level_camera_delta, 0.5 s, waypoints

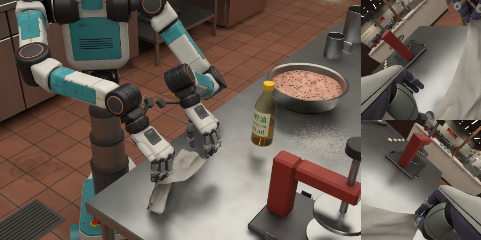R -46 792 951, 0 100 0, 80 0 -61, 0, tips 17 46 118, 21 59 122, 4 57 122, -12 53 120, -28 56 107. L 65 838 1120, 0 100 1, -70 0 72, 50, tips 15 -15 122, 21 -80 123, 4 -81 123, -13 -81 119, -28 -82 106. Camera 914, 0 55 84, 100 -1 0

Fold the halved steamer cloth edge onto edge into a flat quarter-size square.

R506474510499502498500t500508496i499490497m500497499r500500500l500501500 L507491508496511497505t500502500i500497500m500498500r500498500l500498499
